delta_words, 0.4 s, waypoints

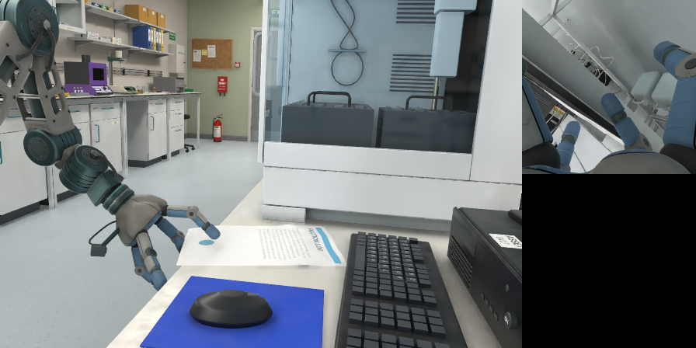R -132 338 783, 76 64 -7, 9 0 100, 106, tips 0 -125 136, 81 0 157, 0 -1 150, -75 0 157. Camera 1065, 1 20 98, 100 -4 0

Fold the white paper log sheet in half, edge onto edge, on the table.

R right 7 up 37 ccw 2 close 1t500500500i499500500m500500500r500500500
